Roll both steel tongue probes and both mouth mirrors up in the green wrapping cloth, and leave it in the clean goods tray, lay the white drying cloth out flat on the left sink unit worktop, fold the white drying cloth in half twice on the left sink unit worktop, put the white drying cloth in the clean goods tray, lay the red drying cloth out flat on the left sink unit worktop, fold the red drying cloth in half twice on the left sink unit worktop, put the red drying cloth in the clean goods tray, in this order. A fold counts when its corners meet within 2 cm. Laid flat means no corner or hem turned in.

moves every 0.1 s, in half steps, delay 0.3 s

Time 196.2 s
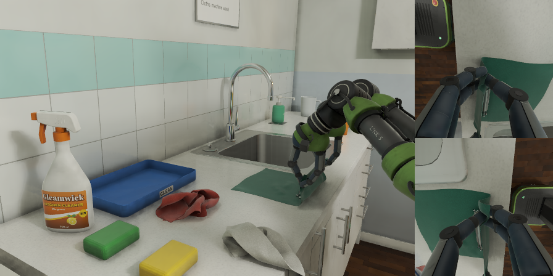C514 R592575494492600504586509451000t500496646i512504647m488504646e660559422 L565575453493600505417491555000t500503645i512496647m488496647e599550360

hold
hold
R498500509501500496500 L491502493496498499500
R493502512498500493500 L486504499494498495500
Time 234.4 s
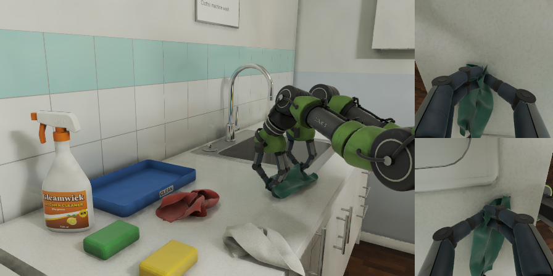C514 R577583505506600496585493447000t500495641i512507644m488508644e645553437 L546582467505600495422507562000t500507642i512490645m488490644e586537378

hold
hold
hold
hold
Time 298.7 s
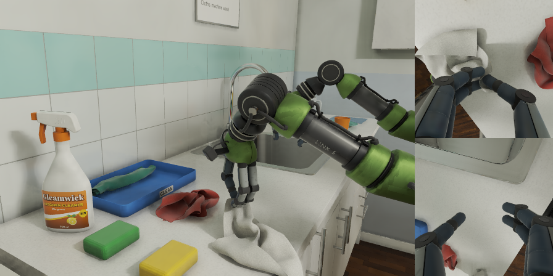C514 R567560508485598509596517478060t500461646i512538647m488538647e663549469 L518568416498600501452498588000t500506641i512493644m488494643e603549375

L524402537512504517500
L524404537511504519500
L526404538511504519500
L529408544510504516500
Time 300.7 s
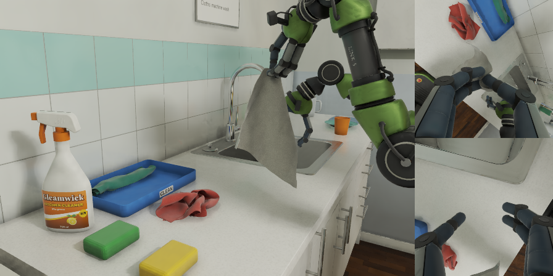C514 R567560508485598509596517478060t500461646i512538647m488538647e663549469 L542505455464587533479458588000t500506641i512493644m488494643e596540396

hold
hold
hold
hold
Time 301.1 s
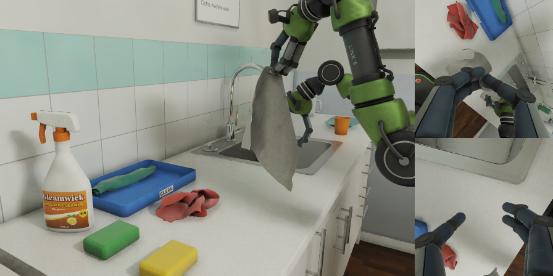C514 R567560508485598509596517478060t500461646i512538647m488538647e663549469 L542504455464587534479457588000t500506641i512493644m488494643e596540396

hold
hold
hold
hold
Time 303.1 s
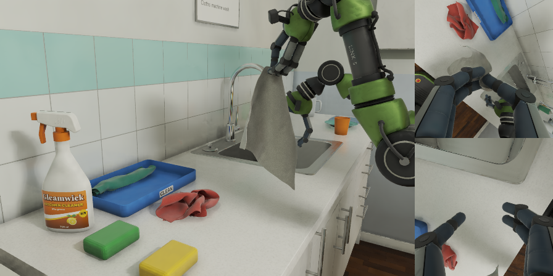C514 R567560508485598509596517478060t500461646i512538647m488538647e663549469 L542504455464587534479457588000t500506641i512493644m488494643e596540396

hold
hold
hold
hold
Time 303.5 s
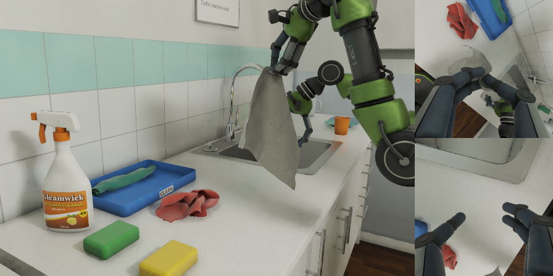C514 R567560508485598509596517478060t500461646i512538647m488538647e663549469 L542504455464587534479457588000t500506641i512493644m488494643e596540396

hold
hold
hold
hold
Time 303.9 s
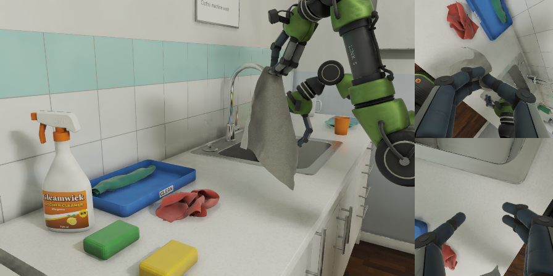C514 R567560508485598509596517478060t500461646i512538647m488538647e663549469 L542504455464587534479457588000t500506641i512493644m488494643e596540396

hold
hold
hold
hold
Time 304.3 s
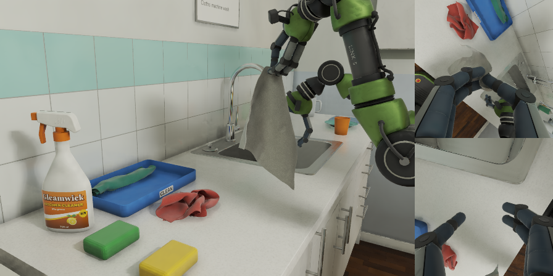C514 R567560508485598509596517478060t500461646i512538647m488538647e663549469 L542504455464587534479457588000t500506641i512493644m488494643e596540396

hold
hold
hold
hold
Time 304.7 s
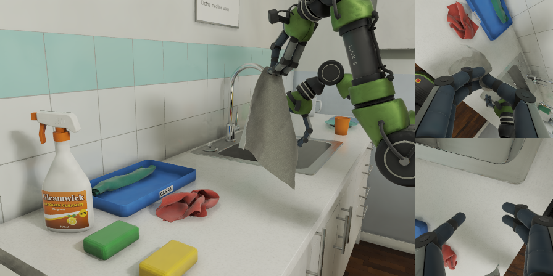C514 R567560508485598509596517478060t500461646i512538647m488538647e663549469 L542504455464587534479457588000t500506641i512493644m488494643e596540396

hold
hold
hold
hold
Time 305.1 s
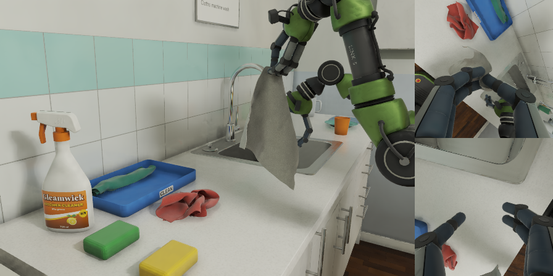C514 R567560508485598509596517478060t500461646i512538647m488538647e663549469 L542504455464587534479457588000t500506641i512493644m488494643e596540396

hold
hold
hold
hold
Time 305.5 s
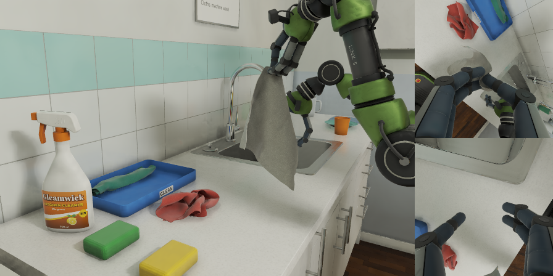C514 R567560508485598509596517478060t500461646i512538647m488538647e663549469 L542504455464587534479457588000t500506641i512493644m488494643e596540396

hold
hold
hold
hold
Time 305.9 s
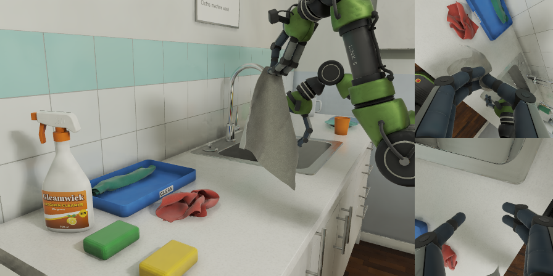C514 R567560508485598509596517478060t500461646i512538647m488538647e663549469 L542504455464587534479457588000t500506641i512493644m488494643e596540396

hold
hold
hold
R503498492495498503500
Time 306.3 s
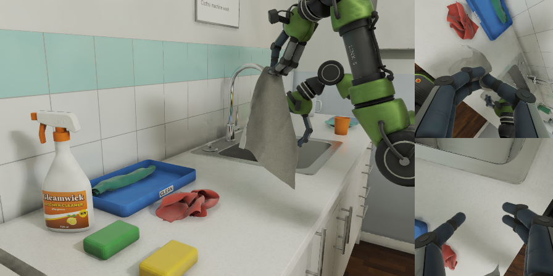C514 R567560508485598509596517478060t500461646i512538647m488538647e663549469 L542504455464587534479457588000t500506641i512493644m488494643e596540396

R504498488491494508500
R508498481483490515500
R508500473478488521500
R509500469473488525500
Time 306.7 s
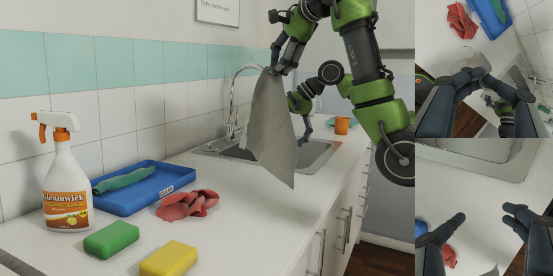C514 R567560507483598507596518479060t500461646i512538647m488538647e664549469 L542504455464587534479457588000t500506641i512493644m488494643e596540396

R510500467472486526500
R510498467470486528500
R510498467470486528500
R509498466470486528500
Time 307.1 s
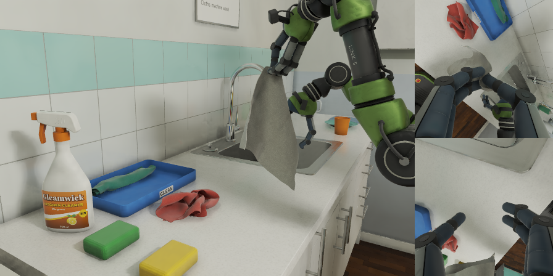C514 R568560502471596493595527482060t500461646i512538647m488538647e670551469 L543504455464587534479457588000t500506641i512493644m488494643e596540396

R509500466469486526500
R509500466469486526500
R508500468469486526500
R510502467470486528500
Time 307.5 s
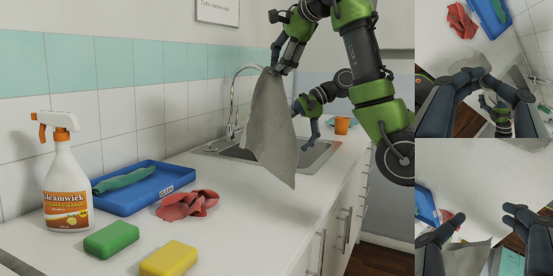C514 R569560496458587475591539484060t500461646i512538647m488538647e677553468 L543504455464587534479457588000t500506641i512493644m488494643e596540396

R509502466472486526500
R509502466472486526500 L501498498
R508500468472486526500
R507500472474488523500
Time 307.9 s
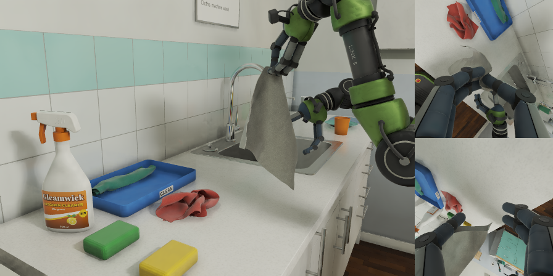C514 R570560491449575458585549484060t500461646i512538647m488538647e682554466 L543504455464587534479457588000t500506641i512493644m488494643e596540396

R506500479479490519500
R504500485
hold
hold
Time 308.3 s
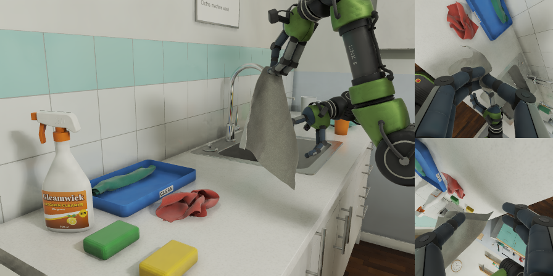C514 R570560486443561444580558482060t500461646i512538647m488538647e685555464 L542504455464587534479457588000t500506641i512493644m488494643e596540396

hold
hold
L501500498502506501500
L501500498500510503500
L502500497500516503500
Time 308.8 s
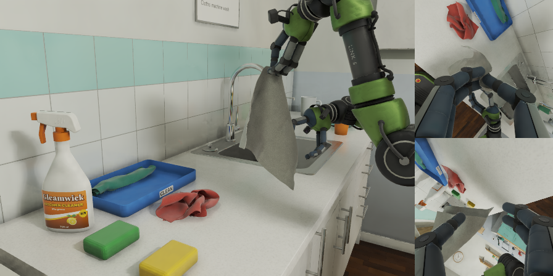C514 R570560485443558442578560482060t500461646i512538647m488538647e685555464 L542504455464587534479457588000t500506641i512493644m488494643e596540396

L502500497502520504500
L502502497502524504500
L501502498501526506500
L500502497501528506500
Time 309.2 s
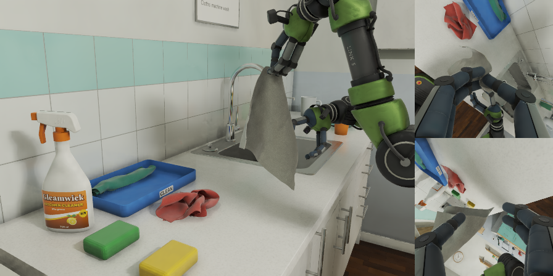C514 R570560485443558442578560482060t500461646i512538647m488538647e685555464 L542504455465586537486457589000t500506641i512493644m488494643e595541395

L501500498501528506500
L501500496501530506500
L502500497502532507500
L501502496502532507500
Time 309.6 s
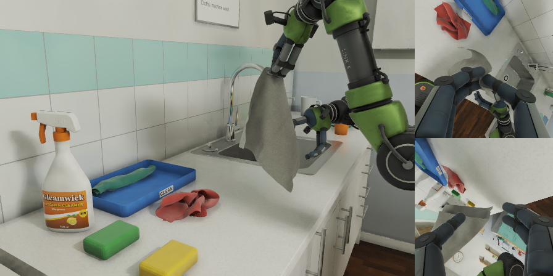C514 R570560485443558442578560482060t500461646i512538647m488538647e685555464 L542505455468585542501456590000t500506641i512494644m488494643e594541392

L501502498502534507500
L500502497502534507500
L501502498501534506500
L500502497501534506500
